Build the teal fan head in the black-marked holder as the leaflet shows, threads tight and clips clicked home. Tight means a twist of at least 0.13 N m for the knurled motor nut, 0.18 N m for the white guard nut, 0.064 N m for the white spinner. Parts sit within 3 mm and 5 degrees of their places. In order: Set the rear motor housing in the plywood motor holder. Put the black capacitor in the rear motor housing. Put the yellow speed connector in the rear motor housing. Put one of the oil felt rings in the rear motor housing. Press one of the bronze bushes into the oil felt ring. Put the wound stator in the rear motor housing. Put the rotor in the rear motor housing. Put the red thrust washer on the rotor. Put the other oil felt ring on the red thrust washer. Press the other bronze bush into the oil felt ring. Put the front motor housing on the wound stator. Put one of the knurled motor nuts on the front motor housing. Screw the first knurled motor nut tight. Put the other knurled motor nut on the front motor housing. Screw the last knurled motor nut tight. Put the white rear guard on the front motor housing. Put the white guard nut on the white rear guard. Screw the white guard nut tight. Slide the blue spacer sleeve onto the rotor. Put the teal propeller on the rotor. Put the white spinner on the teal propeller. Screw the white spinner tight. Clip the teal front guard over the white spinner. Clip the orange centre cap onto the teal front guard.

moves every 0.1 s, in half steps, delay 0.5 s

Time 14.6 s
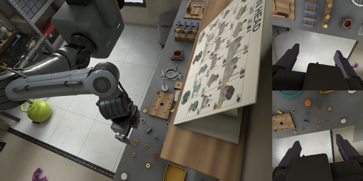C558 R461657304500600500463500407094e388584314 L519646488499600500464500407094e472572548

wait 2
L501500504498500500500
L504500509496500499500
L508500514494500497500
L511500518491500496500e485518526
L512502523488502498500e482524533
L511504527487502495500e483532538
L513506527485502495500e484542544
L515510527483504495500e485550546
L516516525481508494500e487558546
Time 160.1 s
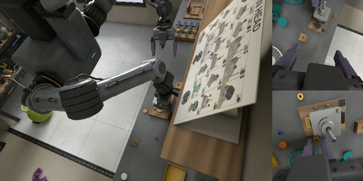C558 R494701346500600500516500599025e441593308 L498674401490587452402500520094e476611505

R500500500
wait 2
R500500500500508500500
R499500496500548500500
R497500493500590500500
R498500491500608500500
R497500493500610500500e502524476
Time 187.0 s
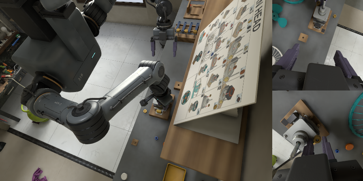C558 R490702345500600500563500423025e441607295 L498674401490587452402500520094e475611505

R510500500500388500500e500474524
R510500502500390500500e499472526
R508500503500390498500e499472526
R507500505500390498500e497474526
R505500507500388500500e498474530
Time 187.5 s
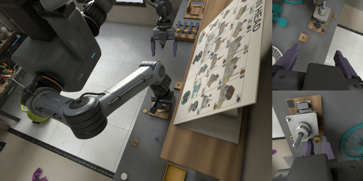C558 R492702344500600500600500490025e441601299 L498674401490587452402500520094e476611505

R505500507500388500500e500486520
R502500509500390500500e500492512
R501500508500416500500e501498506
R499500504500460500500
hold
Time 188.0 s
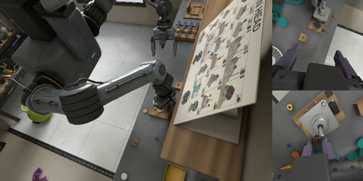C558 R494702345500600500556499583025e441594307 L498674401490587452402500520094e475611505

hold
hold
R500500500500502500485
hold
hold
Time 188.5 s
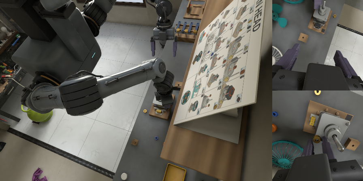C558 R495702347500600500487499599025e441593309 L498674401490587452402500520094e475611505

hold
hold
hold
hold
hold
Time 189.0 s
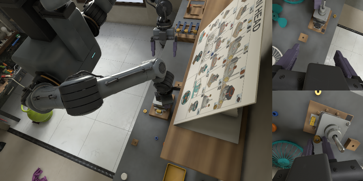C558 R495702347500600501488499599025e441593309 L498674401490587452402500520094e475611505

R501498496500526500500
R499498494500570500500
R499498492500600500500
R498498491500610500500e501524474
R495500493500610500500e500522476
R495500495500610500500
R492500497500612500500
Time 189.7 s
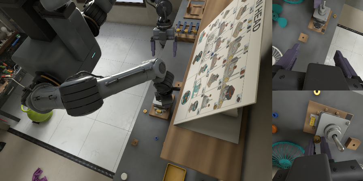C558 R495702346500600501504499600018e441595306 L498674401490587452402500520094e475611505

R492500497500612500500
R492500499500610500500e499524482
R492500501502610500500e501522486
R491500502502610500500e501522486
R493500505500610500500e501506496
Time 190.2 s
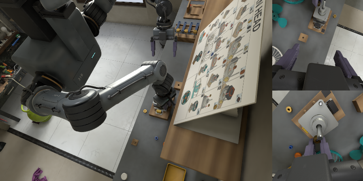C558 R493702344501600500589499546017e441603299 L498674401490587452402500520094e476611505

R495500505500586500514
R498500502500540500508e498496500
hold
hold
hold
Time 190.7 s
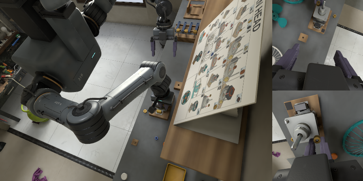C558 R490702344500600500583499444017e441608295 L498674401490587452402500520094e475611505

hold
R502500500500474500500
R504500499500430500500
R507500497500400500500
R509500496500390500500e497472516
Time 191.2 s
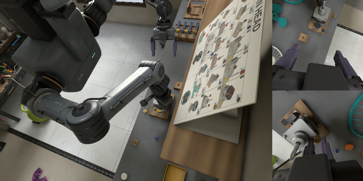C558 R490702345500600499564499423025e441607295 L498674401490587452402500520094e475611505

R509500498500390500500e498468522
R508500501500390500500e500474522
R509498504500388500500e500474524
R509498504500388500500e499472526
R507498505500390500500e499472528
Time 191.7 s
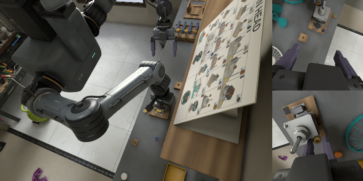C558 R491702344501600500595499470025e441603298 L498674401490587452402500520094e475611505

R505500507500390500500e497474528
R505500507500390500500e498484520
R502500509500390500500
R501500506500414500485
R499500504500460500500
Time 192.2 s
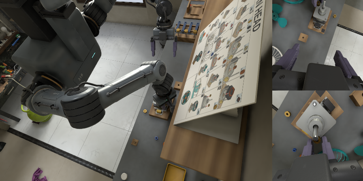C558 R494702345500600500572500569025e441596305 L498674401490587452402500520094e476611505

hold
hold
hold
hold
hold
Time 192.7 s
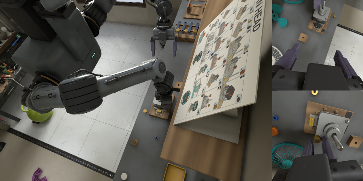C558 R495702347500600500489500599025e441592310 L498674401490587452402500520094e475611505

hold
R500500498500526500500
R499500494500570500500
R497500493500600500500
R497500493500610500500
R495500493500610500500
R495500495500610500500
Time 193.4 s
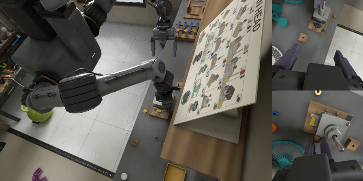C558 R495702347500600500496500600018e441592309 L498674401490587452402500520094e475611505

R493500495500610500500e498524475
R492500497500612500500e498522477
R492500501500612500500e500524480
R491502502500610500500e501526482
R491502502500610500500e501526484
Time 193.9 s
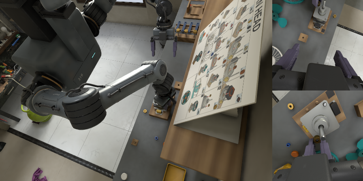C558 R493702344500600500584500555017e441601301 L498674401490587452402500520094e475611505

R493502505502610500500e499512492
R495502503502586500514e498498498
R498502502500540500508
R500502500
hold
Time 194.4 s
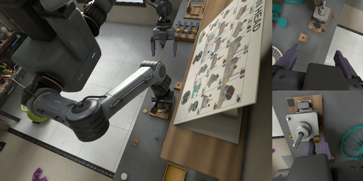C558 R491702344500600499588499453017e441607295 L498674401490587452402500520094e475611505

hold
hold
R502500500500474500500
R507500497500426500500
R509500498500396500500e499476516
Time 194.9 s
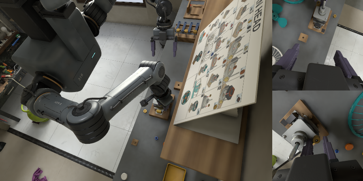C558 R490702344500600500563500423025e441607295 L498674401490587452402500520094e476611505

R510500502500388500503e498468522
R508500503500386500500e500470524
R506498503500386500500e498472522
R506498503500386500500
R504500503500386500496
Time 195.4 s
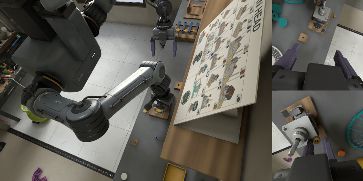C558 R491703344500600500592500461025e441604297 L498674401490587452402500520094e475611505

R503500505500386498500e495470526
R503498505500386500500
R502498502500412500506
R502500502500460500500
hold
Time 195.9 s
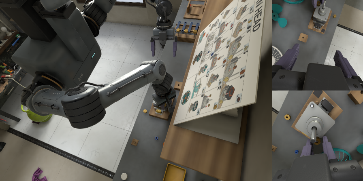C558 R493702345500600500576500565028e441597304 L498674401490587452402500520094e475611505

R500500500
hold
hold
hold
R500500500500500500476
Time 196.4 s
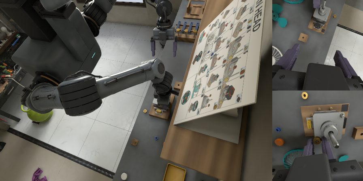C558 R494702346500600500524500597024e440592309 L498674401490587452402500520094e475611505

hold
R498500498
hold
R500500500
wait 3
R500500500500522500500
R498500498500564500500
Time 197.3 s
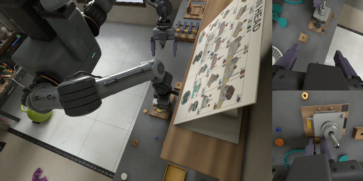C558 R493702346500600500525500597017e440592308 L498674401490587452402500520094e475611505

R498500498500592500500
R498500498500600500500
R498500500502600500500
R496500499502602500500
R496500501500602500500e501522482
R496500501500600500500
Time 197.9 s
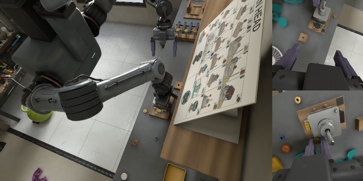C558 R493702345500600500562500578017e441596305 L498674401490587452402500520094e475611505

R497500504500600500500
R497500504502602500500e503524486
R499500504502580500500
R502500500500538500500
R502500500
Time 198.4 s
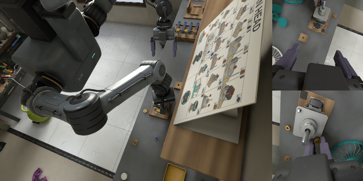C558 R491702345500600499600500493017e441603299 L498674401490587452402500520094e475611505

hold
hold
R502500498500500498514
R502500498500500498504
hold
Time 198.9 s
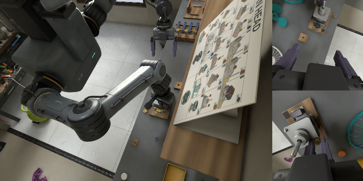C558 R491702345500600500581500441018e442607297 L497674401490587452402500520094e475611505

hold
R500500500
hold
hold
hold
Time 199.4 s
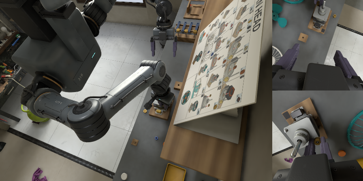C558 R491702345500600500581500441023e442607296 L497674401490587452402500520094e475611505

R499500496500490500503
R496502491500478500507
R499500492500454500500
R505500497500432500500
R506500499500422500500e499476516
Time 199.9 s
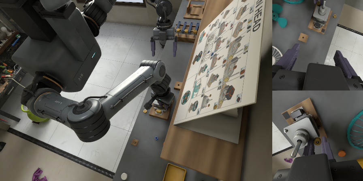C558 R491702345501600500581499441022e442607296 L498674401490587452402500520094e475611505

R506500499500426500500
R504498499500456500500
R502496498500486500500
R500482500
R500464500
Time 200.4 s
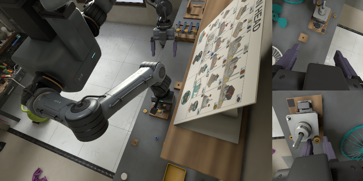C558 R491703344500600500599500487029e441604297 L498674401490587452402500520094e475611505

R500454500
R500456500
R500474500
hold
R500500500
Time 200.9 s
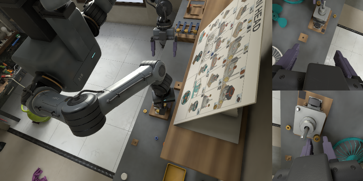C558 R492698344500600500600500507029e440600298 L498674401490587452402500520094e475611505

hold
R496502499500498500504
R474508499500484500500
R445518498500466500500
R417530499500450500500e476492467
R402542504500440500500e477494469
R408558515500436500500
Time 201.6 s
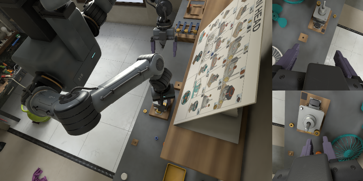C558 R492692344500600500600500507029e438597298 L498674401490587452402500520094e475611505

R424570527500438500500
R447564531500450500500
R469548527500466500500
R487526516500482500500
hold
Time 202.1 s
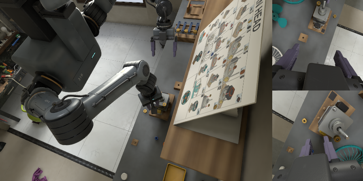C558 R472700344501600500588499548033e434597291 L498674401490587452402500520094e476611505

hold
R500500498
R500504500
R500526500
R502546502e517526509
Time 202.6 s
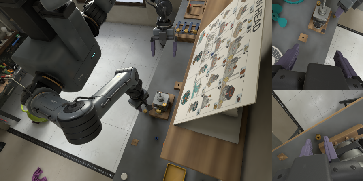C558 R462713351501600500566499575033e438602294 L498674401490587452402500520094e476611505

R500550502e518530512
R500542502e515528509
R500524500
R498508500
hold
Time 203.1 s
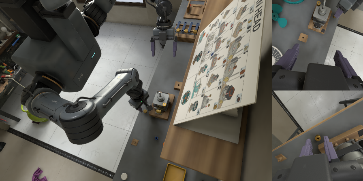C558 R462717350501600500566499575033e440605295 L498674401490587452402500520094e476611505

R500500500500500500467
hold
hold
hold
hold
